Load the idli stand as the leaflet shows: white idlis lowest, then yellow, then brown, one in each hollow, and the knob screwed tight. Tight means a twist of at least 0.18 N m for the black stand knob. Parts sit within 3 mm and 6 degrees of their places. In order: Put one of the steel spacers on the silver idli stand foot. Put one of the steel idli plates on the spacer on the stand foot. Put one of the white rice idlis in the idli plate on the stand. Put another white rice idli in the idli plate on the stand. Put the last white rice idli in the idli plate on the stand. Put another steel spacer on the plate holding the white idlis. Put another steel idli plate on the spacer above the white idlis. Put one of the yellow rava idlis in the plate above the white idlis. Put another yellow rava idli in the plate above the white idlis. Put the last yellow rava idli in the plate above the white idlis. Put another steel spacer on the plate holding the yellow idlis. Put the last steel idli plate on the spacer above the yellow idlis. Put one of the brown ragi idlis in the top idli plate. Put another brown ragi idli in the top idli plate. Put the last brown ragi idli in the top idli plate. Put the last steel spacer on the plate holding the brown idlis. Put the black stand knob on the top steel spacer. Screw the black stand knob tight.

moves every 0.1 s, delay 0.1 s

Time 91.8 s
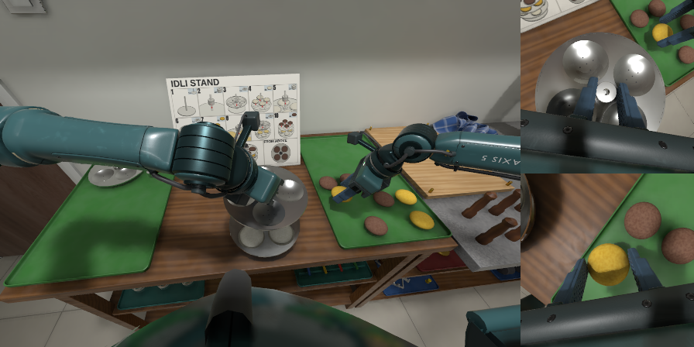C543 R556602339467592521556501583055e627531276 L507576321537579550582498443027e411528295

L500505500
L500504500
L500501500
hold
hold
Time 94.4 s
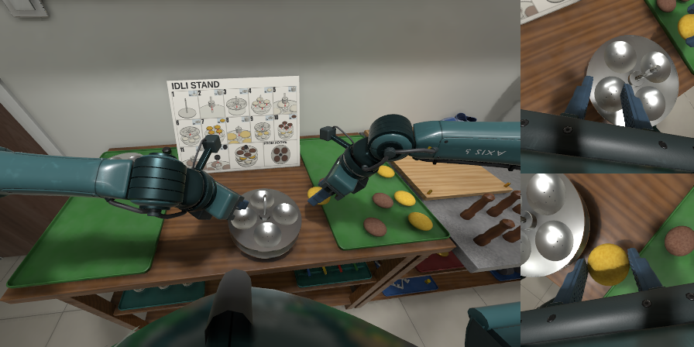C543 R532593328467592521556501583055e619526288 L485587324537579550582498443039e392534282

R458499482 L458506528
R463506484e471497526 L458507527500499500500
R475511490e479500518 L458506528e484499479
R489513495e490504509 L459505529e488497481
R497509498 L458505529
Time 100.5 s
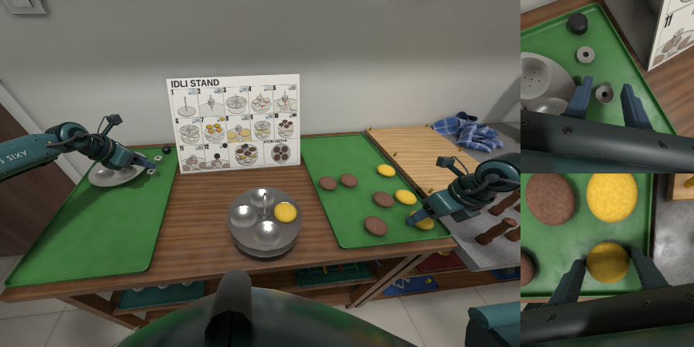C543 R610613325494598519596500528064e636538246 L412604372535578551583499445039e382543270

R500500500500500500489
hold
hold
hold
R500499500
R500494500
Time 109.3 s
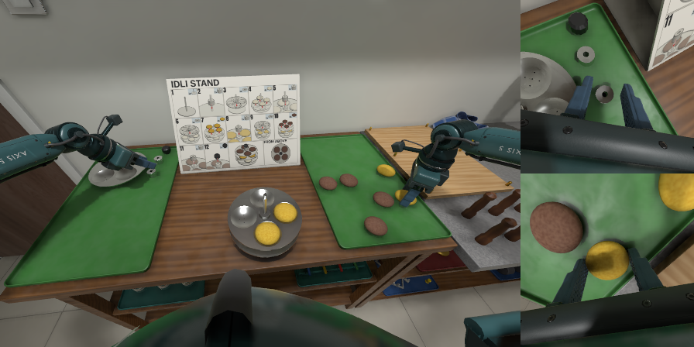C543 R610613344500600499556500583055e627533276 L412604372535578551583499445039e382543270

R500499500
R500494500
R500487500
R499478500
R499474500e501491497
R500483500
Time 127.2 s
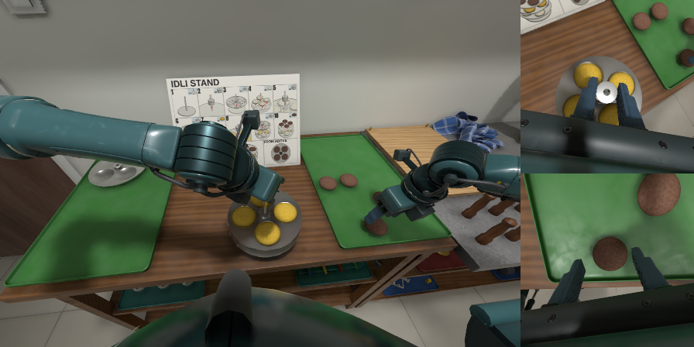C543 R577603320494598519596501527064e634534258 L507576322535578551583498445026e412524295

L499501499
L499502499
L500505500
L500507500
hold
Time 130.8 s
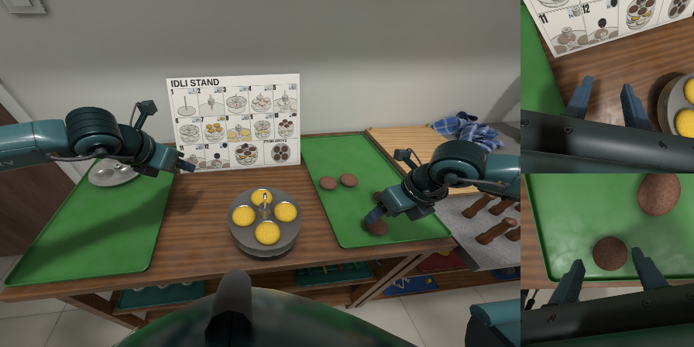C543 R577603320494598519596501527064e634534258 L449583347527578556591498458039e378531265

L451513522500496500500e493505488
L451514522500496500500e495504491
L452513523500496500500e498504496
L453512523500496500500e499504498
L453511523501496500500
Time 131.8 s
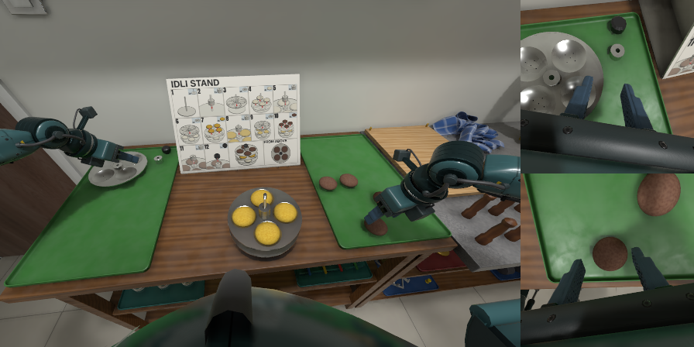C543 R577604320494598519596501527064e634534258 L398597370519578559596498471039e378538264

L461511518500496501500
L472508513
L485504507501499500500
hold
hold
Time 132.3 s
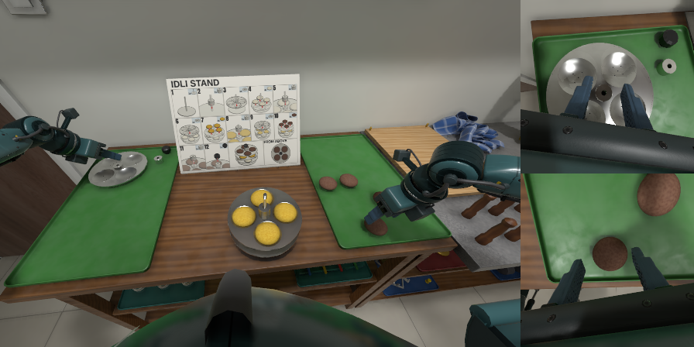C543 R577604320494598519596501527064e634534258 L379602378517578560597498476039e383543272

hold
L500508501
L501516501500500501500
L501518500
L500516499
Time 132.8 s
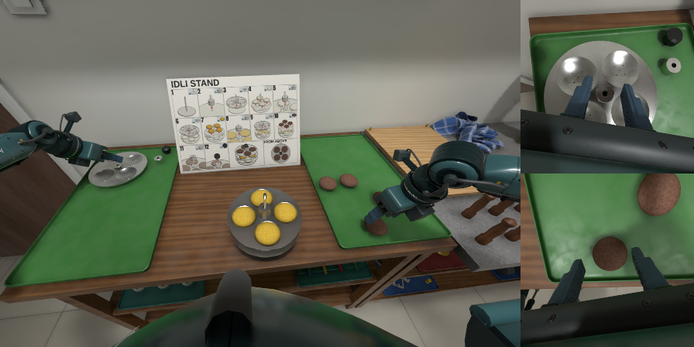C543 R577604320494598519596501527064e634534258 L380606379516578560597499476039e384546272

L500511500
L500506500
hold
L500500500
L500500500500500500479
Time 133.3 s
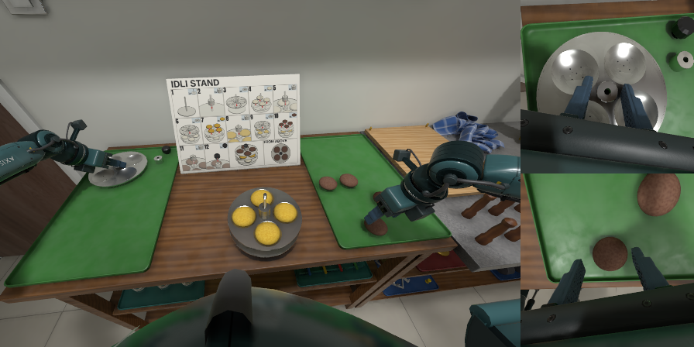C543 R577604320494598519596501527064e634534259 L379610379516578560597499476039e385548273

hold
hold
L500500500
L500499500
L501493500
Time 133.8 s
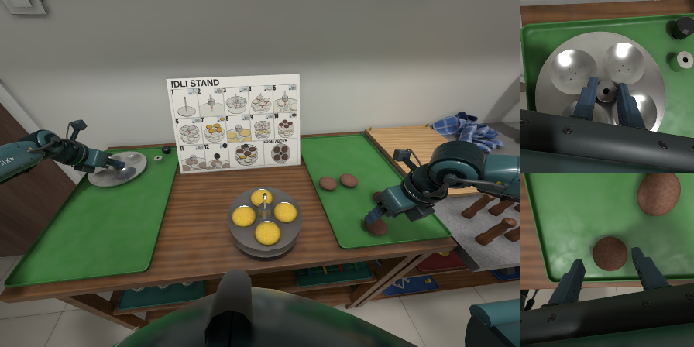C543 R577604320494598519596501527064e634534259 L380610379516578560597499476027e385548273

L501484500
L500472500
L500467500
L500477500
hold
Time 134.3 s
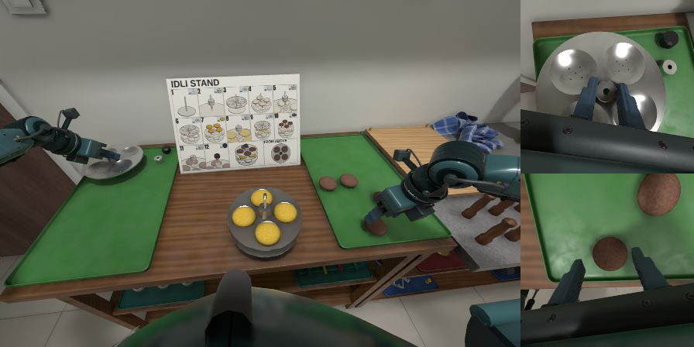C543 R577604320494598519596501527064e634534259 L380600379516578560597499477027e383543271

hold
hold
R501509501 L512496495
R501517501 L525493489e490487488
R501519500 L536490484e488484483
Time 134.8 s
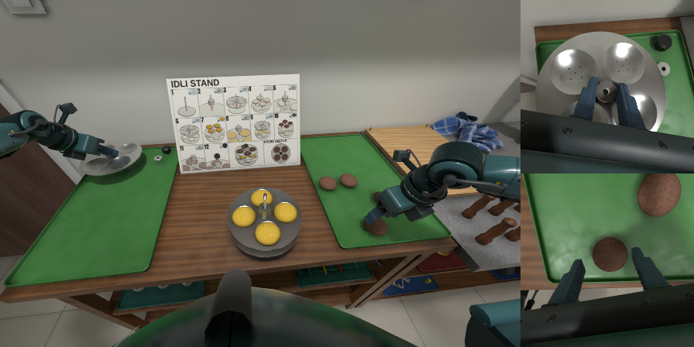C543 R577605320494598519596501527064e634534259 L382597378516578560597499476027e382541270

R502516500 L543488481
R501511500 L547489478
R500505500500500500489 L548488478
R500502500 L548488478
L547486478
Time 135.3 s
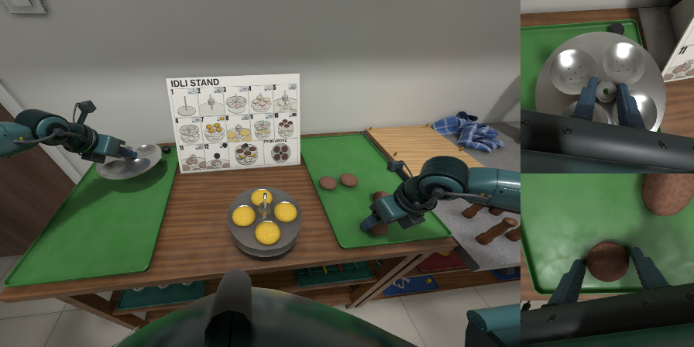C543 R577612321494598519596501527057e633535261 L408591366515578560597499477027e377533262

L548486477
L548487478
L547488479e505491508
L546487479
L546487478
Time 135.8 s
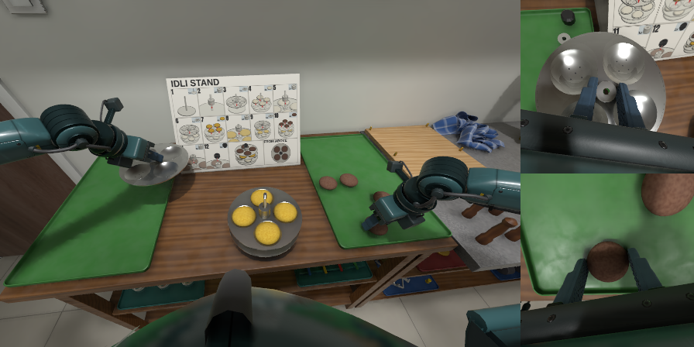C543 R577612321494598519596501527054e633534261 L432584355515578560597499477027e377530263

L546488478
L546488478
R500499500 L547487478e517489522
R500494500 L548486478e522486525
R500488500 L549487478e526487527
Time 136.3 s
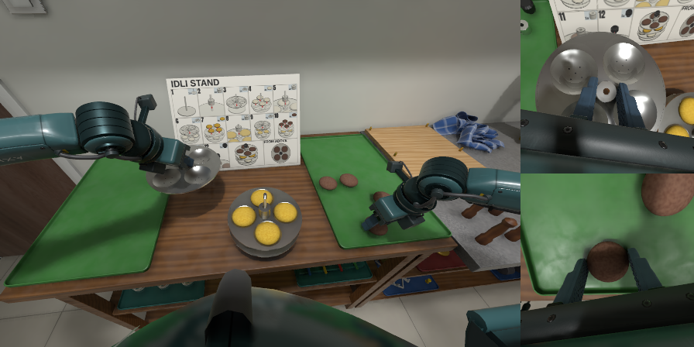C543 R577612321494598519596501527054e634535261 L460577342515578560597499477027e387524276

R500480500 L548488478e531488528
R501474501 L548487479e535487528
R501483501 L547488479e537487526
L546489479500501499500e540488523
R500500500 L546492478e543489521
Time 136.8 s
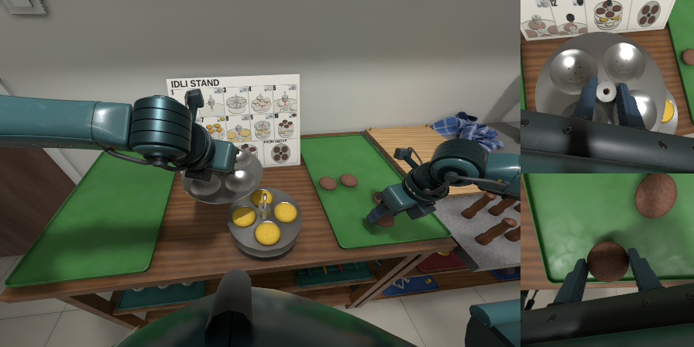C543 R578603321494598519596501527054e634534258 L487570330516578560597499476027e406517290

L544496478e544491519
L534505483
L522514489
L510518495
L503516499
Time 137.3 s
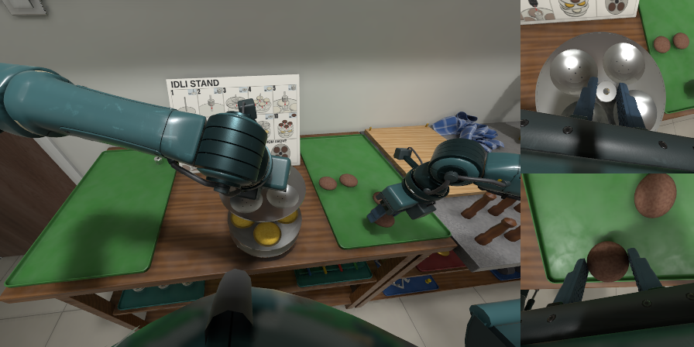C543 R578603321494598519596501527054e634534258 L505572322516578560597498476027e422516297

L500509500
hold
hold
hold
L500500500
L500502500500500501500
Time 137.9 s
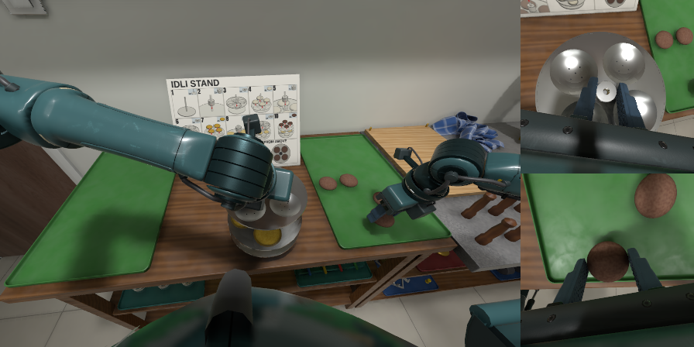C543 R578603321494598519596501527054e634534258 L505576321517578560597498476027e423519298

L500505500
L500506500
L500504500
hold
hold
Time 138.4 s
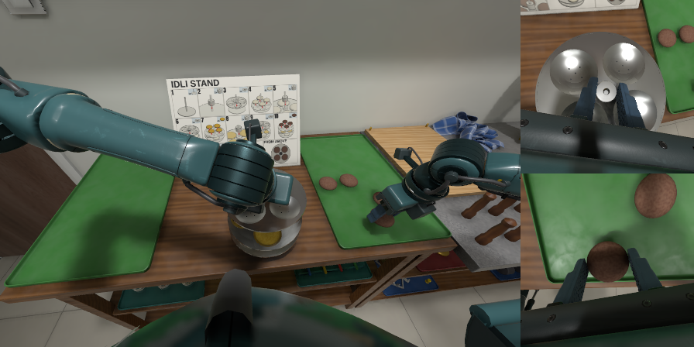C543 R578603321494598519596501527054e634534258 L505578322516578560597499476027e424520299

hold
L500508499
L500517499
L500521500
L500519500e502509502
L500512500e502504501
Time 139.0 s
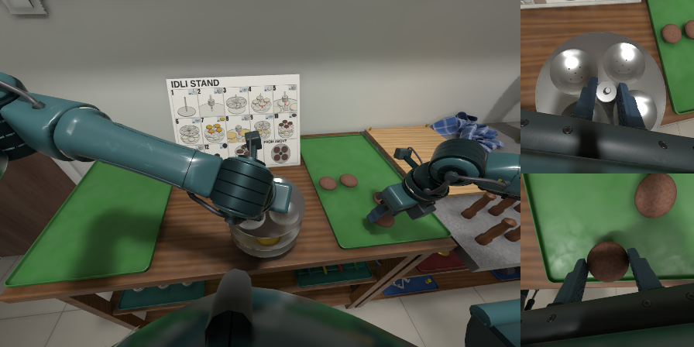C543 R578603321494598519596501527054e634534258 L505586321516579560597499476027e425525300

L501506500500500500515
L501502500500500500513
hold
hold
hold
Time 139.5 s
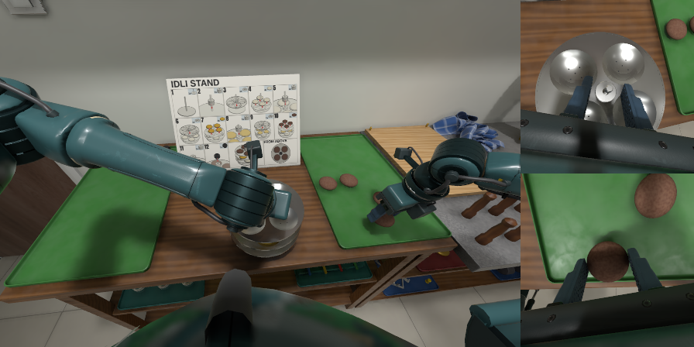C543 R578603321494598519596501527054e634534258 L506588321516578560597499476040e426525300

hold
R497488500 L499488500
R493477498 L498474500
R481471496 L495463502
R469471495 L490461506
R460477494 L476478516e470487487
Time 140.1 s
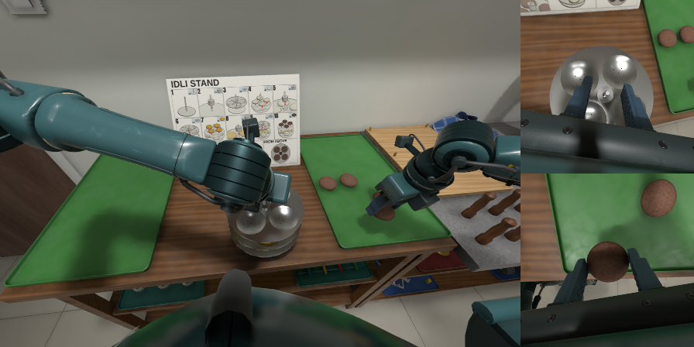C543 R570591319494598519596501527054e633531263 L503574323516578560597499476040e421518297

R455486493 L463498525
R452491493 L456509529
R451493494e472479544 L455512528
R451492494e467476543 L455511527
R451492493 L455511526
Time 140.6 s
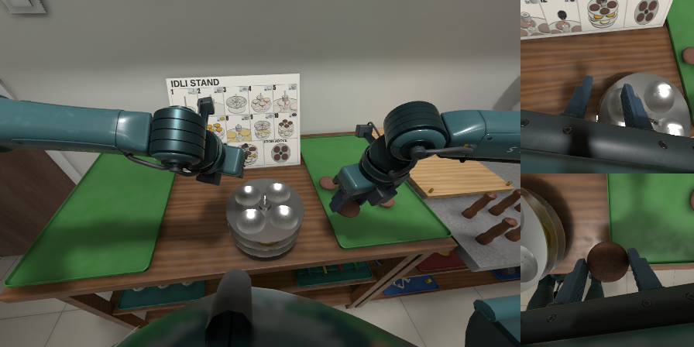C543 R544585316494598519596500527054e619520286 L480576337516579560597499476040e399522287

R450493492 L456512527
R450496492 L457514528e476510480
R453500493 L458513528e482507483
R459505494 L459512527e484505484
R473511497 L459511527
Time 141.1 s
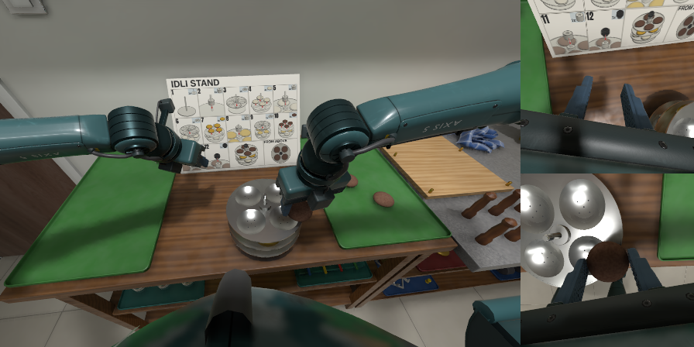C543 R517584311494598519596500527054e595514304 L456584352516578560597499476040e387527276

R487514499 L459511528
R496509500 L459512529500499500500
R499503500 L458512529
L459512530
L460511532
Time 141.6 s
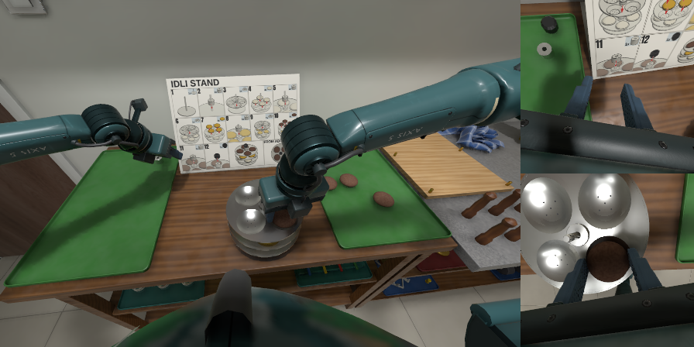C543 R514588311494598519596501527054e590516307 L433590368516579560597498476040e384531273

L461511534
L463510535
L466513535
L470516532
L480521522
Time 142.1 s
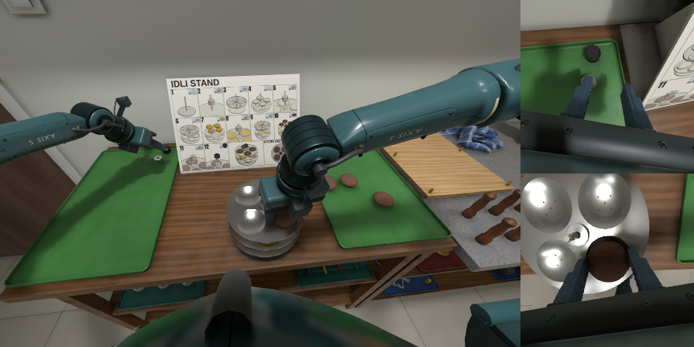C543 R514588311494598519596501527054e591516307 L413597387516579560597498476040e391539281

L491522511
L498514503
L500505501
hold
L501500500
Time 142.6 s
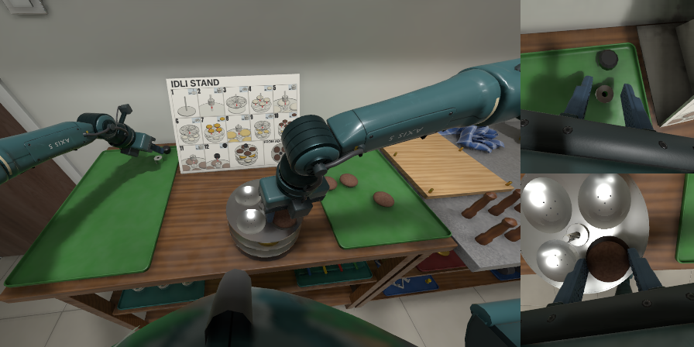C543 R514588311494598519596501527054e591516307 L410604390516579560597499476040e393543283

hold
R500502501
R500503501
R500503501
R500501501500500499506
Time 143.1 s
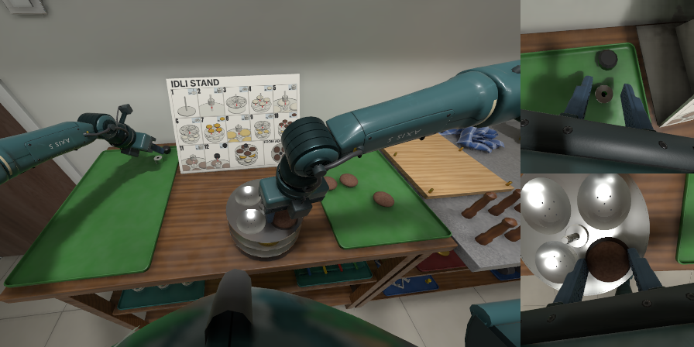C543 R514589311494598519596501527054e591516307 L410604390516579560597499476040e394543283

hold
R499500500
hold
R501498500
R504488502
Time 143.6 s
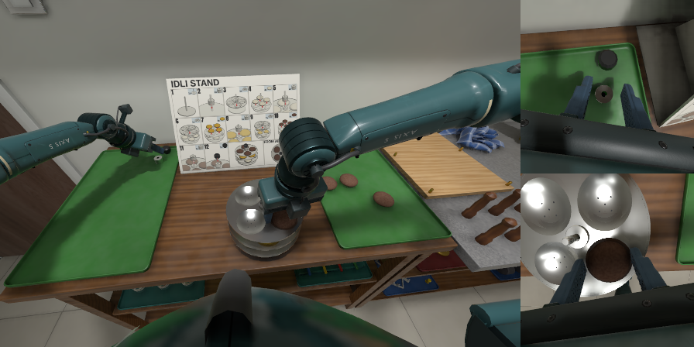C543 R514589311495598519596500527060e590516307 L410604390516579560597499476040e394543283

R509478504
R523480510
R537488516
R544500519e543507473
R546510519500500500504e539512472
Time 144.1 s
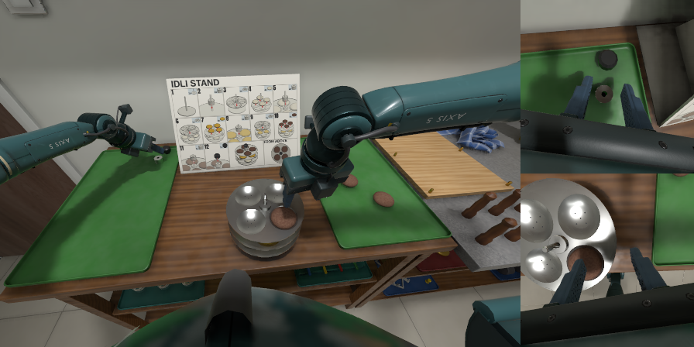C543 R529582318494598519596500527060e606515297 L410604390516579560597499476040e393543283

R545514519e536516472
R546516518e531518472
R547517518e528516471
R548518517
R548517518
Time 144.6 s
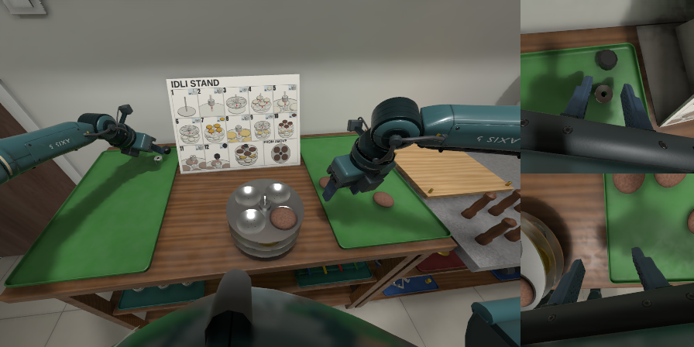C543 R555591328494598519596501528064e623525281 L410604390516579560597499476040e394543283

R548516519
R547516520
R546517519
R545516518
R544514517
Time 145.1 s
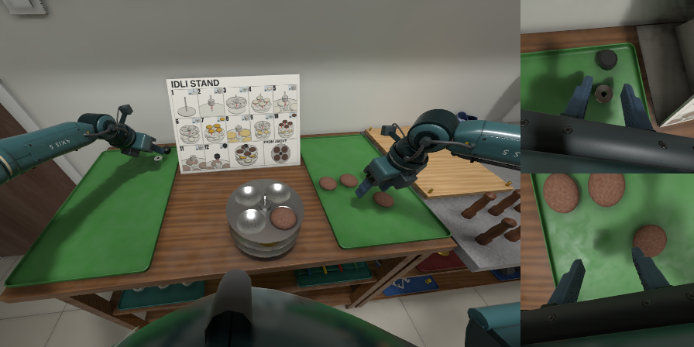C543 R580600339494598519596501528064e630531271 L410604390516579560597499476040e394543283

R536512514
R526509510
R514504506
hold
hold
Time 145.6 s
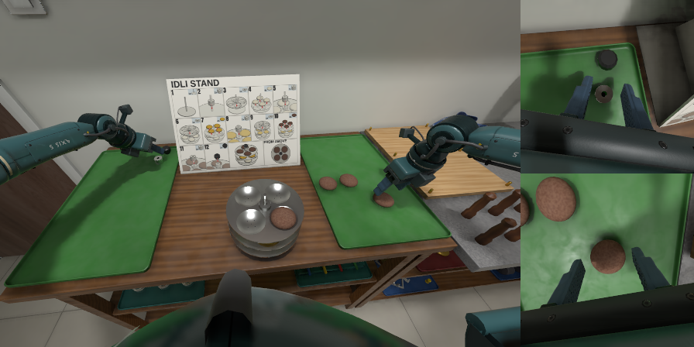C543 R593604344494598519596500527064e631533269 L410604390516579560597499476040e394543283

hold
hold
R499508498
R498516497e498499502
R499518497
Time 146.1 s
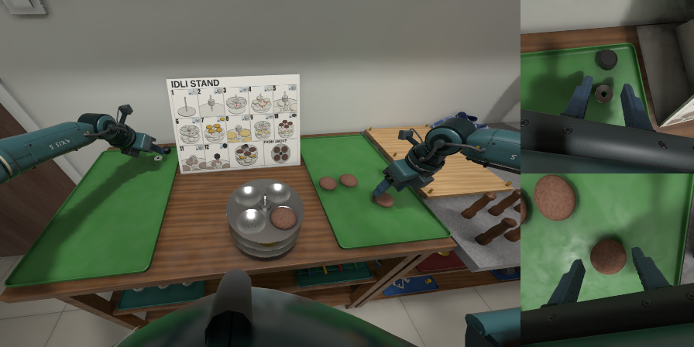C543 R592607343494598519596500527064e631533269 L410604390516579560597499476040e394543283

R499514499
R500511499
R500506499
R500502500
hold
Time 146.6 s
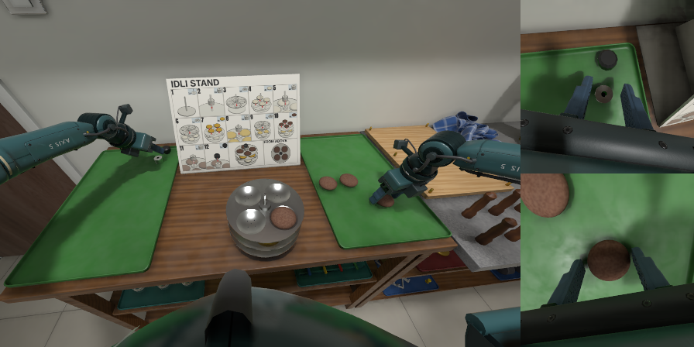C543 R592612343494598519596500527064e630533270 L410604390516579560597499476040e394543283

R500500500500500500488
hold
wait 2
R500499500
R500495500
R500488501
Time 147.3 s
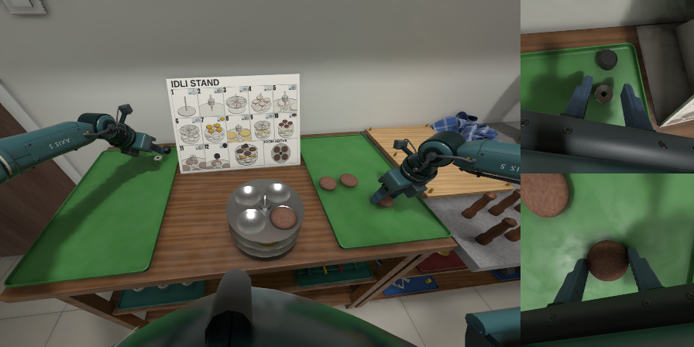C543 R592612343494598519596500527054e630533270 L410604390516579560597499476040e394543283

R500479501
R500474500
R500482500
hold
hold
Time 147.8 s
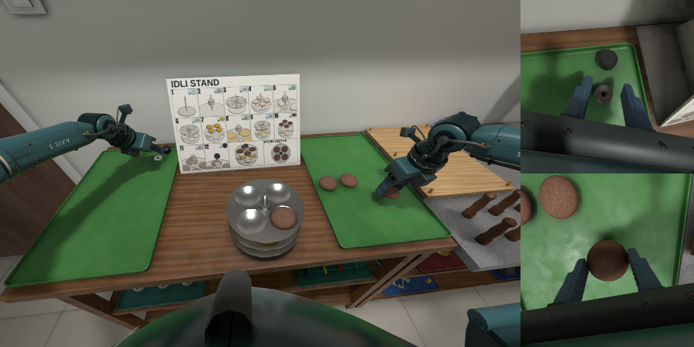C543 R592602343494598519596500527054e631532268 L410604390516579560597499476040e394543283

R500500500
R498499499
R488496498
R476492497
R464487495
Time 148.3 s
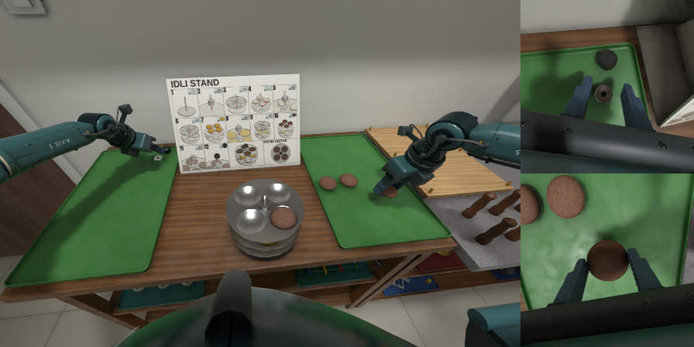C543 R588601342494598519596500527054e631532268 L410604390516579560597499476040e393543283

R456484494
R453483492e489487520
R452483490 Le500497500
R451484491
R450485492
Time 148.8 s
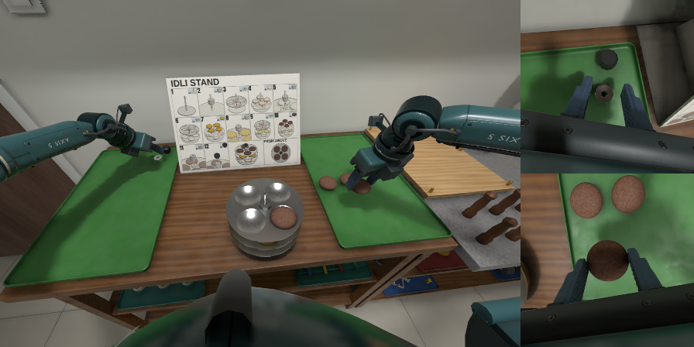C543 R561591337495598519596500527054e623525282 L410603390516579560597499476040e394542283

R451486492
R451486491
R452485491500499501500
R452484491
R451484491e464483525
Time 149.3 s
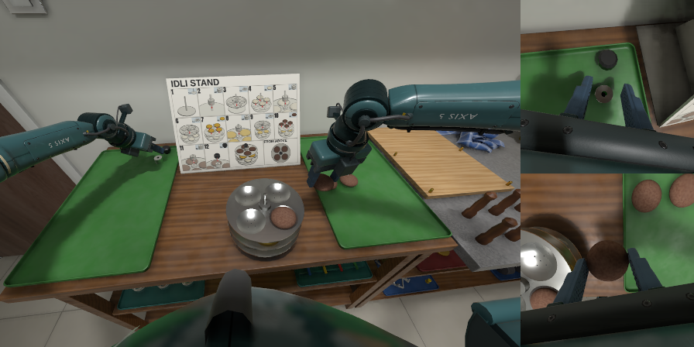C543 R534583332494598519596500528054e608518297 L410604390516579560597499476040e394542283

R452487492e461482523
R456500493
R463513494
R477519496
R490519499
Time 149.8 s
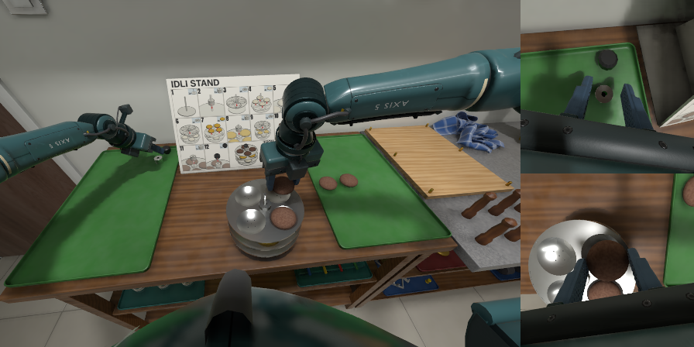C543 R513584329494598519596500528054e591514306 L410604390516579560597499476040e394542283

R498512500
hold
hold
R500501501
R499502502
R499502501
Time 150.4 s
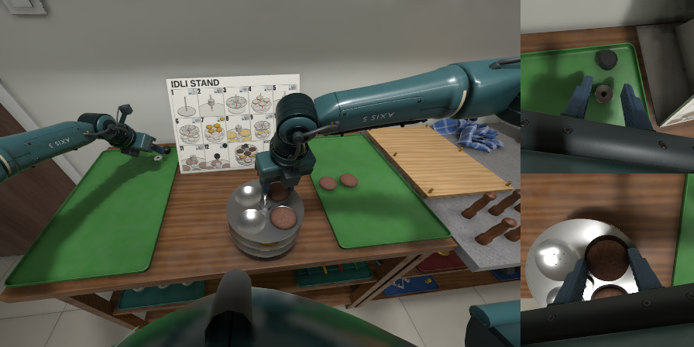C543 R512589329494598519596501528054e588517308 L410604390516579560597499476040e394542283

R500501501500500500506
hold
hold
hold
R501499500
R503489502500501500500
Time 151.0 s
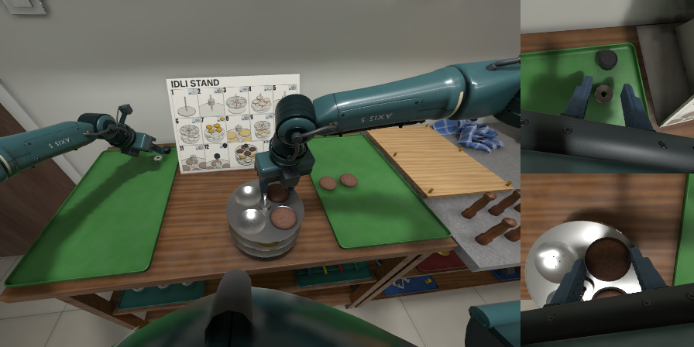C543 R512589329494598519596501528060e588517308 L410604390516579560597499476040e394542283

R507479505500503500500
R520482513500507500500
R534491520500511500500
R541504522499513500500
R542514522500514500504e522507488
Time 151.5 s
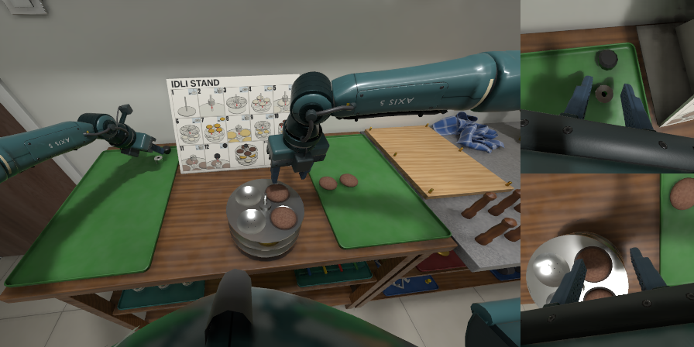C543 R523582336496598520599501516060e598516303 L410604390516579560597499476040e394542283

R541519521500514499500
R541519521500514499500
R543519522500514500500
R543518523501513500500
R542518523500513500500
